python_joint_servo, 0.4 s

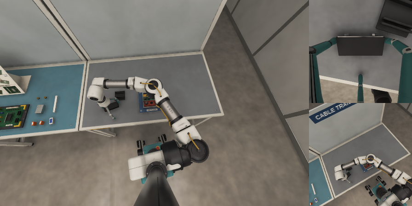R joints 95 -13 -96 62 -86 85 6, 479 263 16, 0 0 -100, -37 -93 0, 145, tips 0 -75 201, 65 38 201, -75 43 200. Torso joints 305. Base. Camera 95 -13 944, 35 -8 -93, -23 -97 0
arm.servo_j([1.663, -0.219, -1.674, 1.077, -1.508, 1.486, 0.099])
arm.gripper.move(0.145)
arm.move_thumb(0.000, -0.075, 0.201)
arm.move_index(0.065, 0.038, 0.201)
arm.move_middle(-0.075, 0.043, 0.200)
torso.move(0.305)
base.move(0.000, 0.000, 0.000)

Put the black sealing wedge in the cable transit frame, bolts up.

arm.servo_j([1.686, -0.211, -1.659, 1.112, -1.495, 1.502, 0.126])
arm.gripper.move(0.141)
arm.move_thumb(0.000, -0.072, 0.201)
arm.move_index(0.062, 0.036, 0.202)
